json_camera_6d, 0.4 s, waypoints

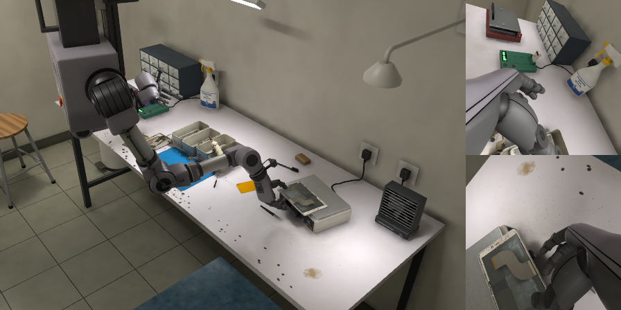R 194 153 1715, 74 21 64, -12 98 -17, 46, tips 9 15 123, 25 92 126, 5 59 125, -12 61 122, -30 56 109. L -268 -270 2128, 77 31 55, 54 14 -83, 96, tips 15 12 123, 26 -105 124, 5 -106 125, -16 -106 122, -40 -102 103. Base. Camera 1156, 2 -84 -54
{"right": {"position": [0.194, 0.153, 1.715], "rotation": [0.665, -0.051, -0.745, -0.120, 0.977, -0.174], "gripper": 0.046, "thumb": [0.009, 0.015, 0.123], "index": [0.025, 0.092, 0.126], "middle": [0.005, 0.059, 0.125], "ring": [-0.012, 0.061, 0.122], "little": [-0.030, 0.056, 0.109]}, "left": {"position": [-0.268, -0.270, 2.128], "rotation": [0.339, -0.939, 0.061, 0.537, 0.140, -0.832], "gripper": 0.096, "thumb": [0.015, 0.012, 0.123], "index": [0.026, -0.105, 0.124], "middle": [0.005, -0.106, 0.125], "ring": [-0.016, -0.106, 0.122], "little": [-0.040, -0.102, 0.103]}, "base": [0.000, 0.000, 0.000]}

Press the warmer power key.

{"right": {"position": [0.271, 0.128, 1.740], "rotation": [0.666, -0.150, -0.731, -0.179, 0.919, -0.351], "gripper": 0.046, "thumb": [0.008, 0.015, 0.123], "index": [0.025, 0.092, 0.126], "middle": [0.005, 0.059, 0.125], "ring": [-0.012, 0.061, 0.122], "little": [-0.030, 0.056, 0.109]}, "left": {"position": [-0.268, -0.270, 2.128], "rotation": [0.340, -0.939, 0.061, 0.536, 0.140, -0.832], "gripper": 0.096, "thumb": [0.015, 0.012, 0.123], "index": [0.026, -0.105, 0.124], "middle": [0.005, -0.106, 0.125], "ring": [-0.016, -0.106, 0.122], "little": [-0.040, -0.102, 0.103]}, "base": [0.000, 0.000, 0.000]}
